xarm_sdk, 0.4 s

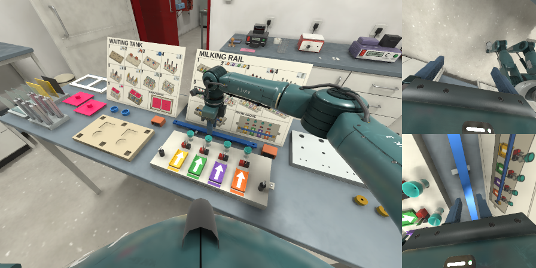R 566 -44 44, 1 0 -100, 92 -39 0, 34. L 217 471 206, 0 0 -100, -19 -98 0, 110. Base. Head 0 45. Camera 110 0 471, 70 0 -71, 0 -100 0
right.set_servo_cartesian([566.3, -43.9, 44.0, 179.7, -0.1, 67.1])
right.set_gripper_position(266)
left.set_servo_cartesian([217.2, 471.5, 205.7, -179.9, 0.2, -11.0])
left.set_gripper_position(850)
base.move(0.0, 0.0, 0.0)
head.move(-0.1, 45.3)

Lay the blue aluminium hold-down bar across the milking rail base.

right.set_servo_cartesian([565.2, -47.5, 24.0, 179.7, -0.1, 67.1])
